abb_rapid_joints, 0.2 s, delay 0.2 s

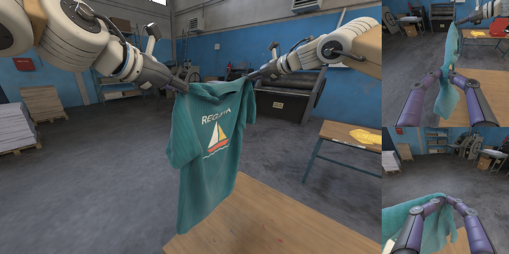R joints 136 40 -122 58 -37 16 -157, 670 -403 742, 91 17 -37, 18 -98 0, 0, tips 0 -8 147, 0 7 148. L joints 142 11 -106 88 -30 7 -127, 485 -85 739, 59 -69 -41, -76 -65 0, 0, tips 0 5 147, 0 -9 148. Torso joints 700. Base. Head -13 24. Camera 106 -23 804, 89 -20 -41, -22 -98 0
T_ROB_R: MoveAbsJ [136.0,40.2,-121.8,57.7,-37.3,15.9,-157.1], vmax, fine, tool0;
T_ROB_R: g_MoveTo 0.0;
T_ROB_R: Set_thumb [0.0,-7.9,146.7];
T_ROB_R: Set_index [0.0,7.4,148.5];
T_ROB_L: MoveAbsJ [142.1,10.6,-106.5,87.8,-29.7,6.8,-126.7], vmax, fine, tool0;
T_ROB_L: g_MoveTo 0.0;
T_ROB_L: Set_thumb [0.0,5.3,146.7];
T_ROB_L: Set_index [0.0,-9.5,147.8];
Set_torso [700.3];
Set_base [0.0,0.0,0.0];
Set_head [-12.7,23.9];

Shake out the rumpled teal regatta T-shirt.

T_ROB_R: MoveAbsJ [135.9,40.1,-121.7,57.9,-37.3,15.7,-156.9], vmax, fine, tool0;
T_ROB_R: Set_thumb [0.0,18.9,130.7];
T_ROB_R: Set_index [0.0,-33.4,120.7];
T_ROB_L: MoveAbsJ [142.2,10.9,-106.5,87.9,-29.7,7.0,-126.8], vmax, fine, tool0;
T_ROB_L: Set_thumb [0.0,-21.4,130.4];
T_ROB_L: Set_index [0.0,29.1,122.2];
Set_base [0.1,0.1,0.0];
Set_head [-12.7,24.0];
